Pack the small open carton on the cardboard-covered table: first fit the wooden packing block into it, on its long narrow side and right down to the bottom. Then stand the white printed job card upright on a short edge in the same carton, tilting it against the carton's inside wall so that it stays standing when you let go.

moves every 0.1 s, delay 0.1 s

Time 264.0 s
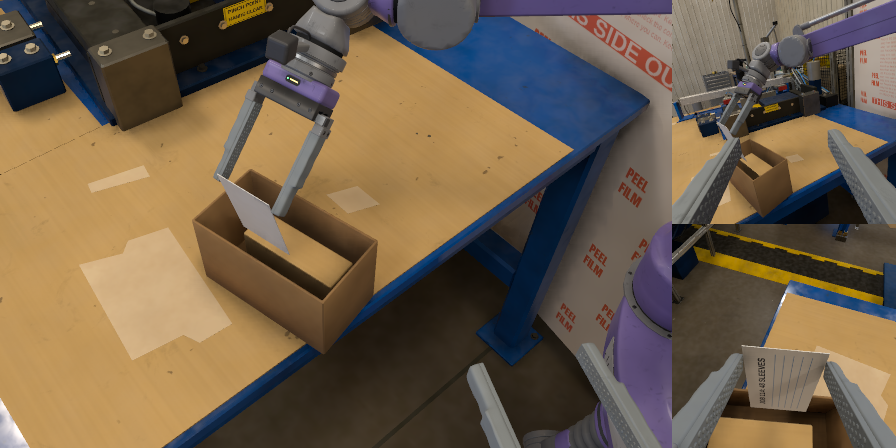C551 R476642376456568441420500560075e605585390 L538615311477507597597506522080e632584311

hold
hold
R500509500
R501520501
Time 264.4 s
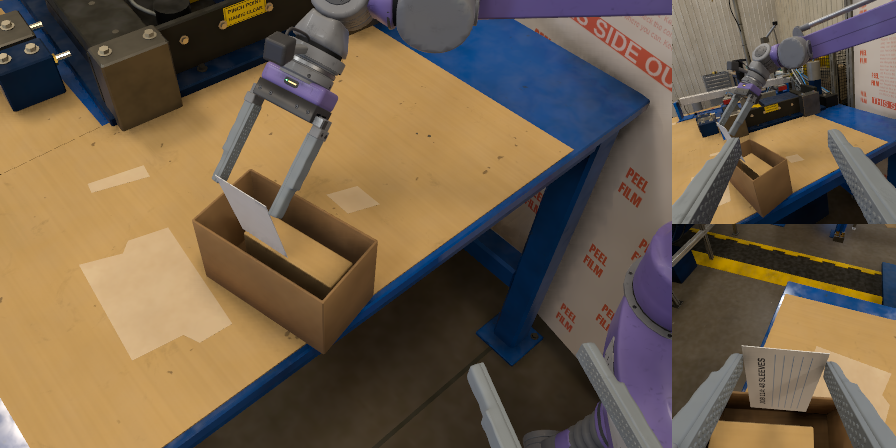C551 R476642376455567441421500561075e605585390 L539615311477507597597507522080e632584311

R502533502
R502542504501499500500
R502547504
R503548504
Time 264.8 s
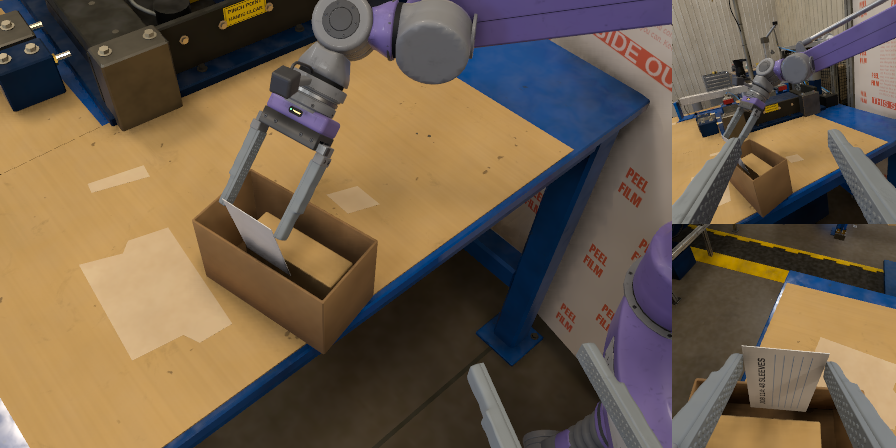C551 R477656376455567441420500560075e602586390 L539615311477507597597507522080e632584311

R503541503
R502532501
R500522500
R499514499
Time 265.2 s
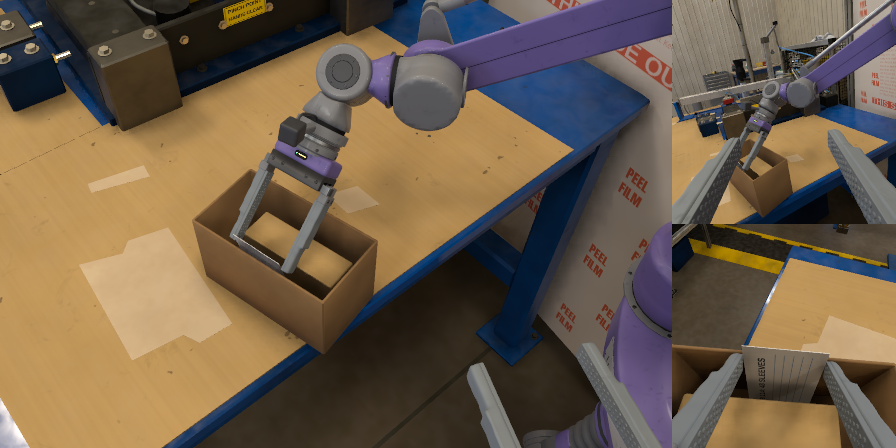C551 R478673378455567441420500560075e596588392 L539615311477507597597507522080e632584311

R500507500
R500502500500500500514
hold
hold
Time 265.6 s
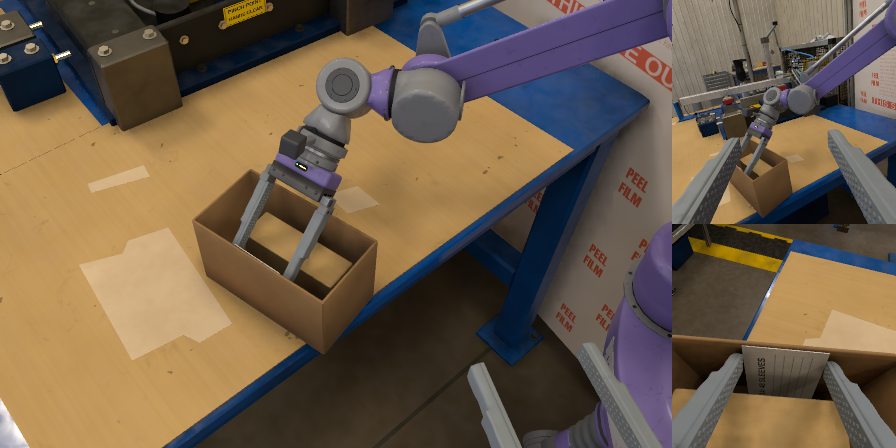C551 R478677377455567441420500560075e594589393 L539615311477507597597507522080e632584311

hold
R500500500
hold
hold
R502491503
